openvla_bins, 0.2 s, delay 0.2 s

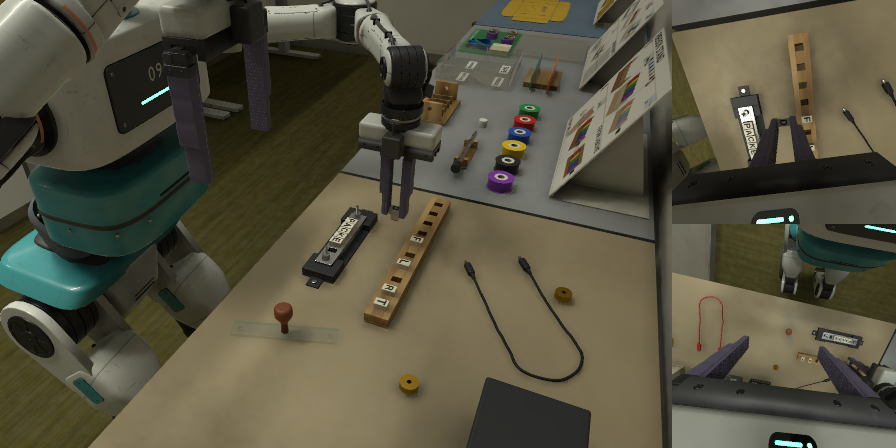R -120 -94 631, 0 82 57, 35 -54 76, 128. L 106 -29 976, 1 82 58, 91 23 -34, 21. Base. Camera 613, 0 -82 -57

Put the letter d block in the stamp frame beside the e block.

128 128 128 128 128 128 255 110 133 121 128 128 128 35 128 128 128
